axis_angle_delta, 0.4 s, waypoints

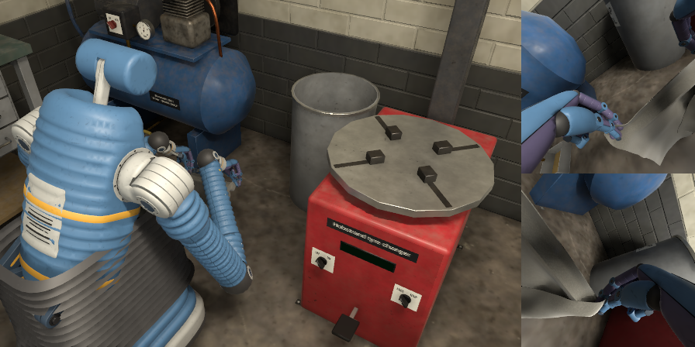R 696 -37 327, 14 -32 -94, 98 17 8, 0, tips 9 40 143, 23 39 141, 6 49 146, -9 36 57. L 655 201 327, 2 -14 -99, -100 -10 0, 0, tips 15 -37 143, 27 -47 145, 7 -42 142, -9 -36 57. Camera -512 -952 1584, 66 43 -62, 54 -84 -1

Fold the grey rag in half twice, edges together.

right position: 0.1 -0.6 0.0; rotation: -0.94 -0.34 0.05 0.8; gripper: 0.1; thumb: 1.0 4.0 -1.1; index: -0.6 -1.5 -0.9; middle: -0.2 -2.7 -1.7; ring: 0.0 -0.1 0.0
left position: 0.0 0.4 -0.1; rotation: -0.02 0.45 -0.89 0.5; thumb: 0.4 -4.3 -1.2; index: -1.0 2.3 -1.4; middle: -0.2 1.8 -1.3; ring: 0.0 0.0 0.0
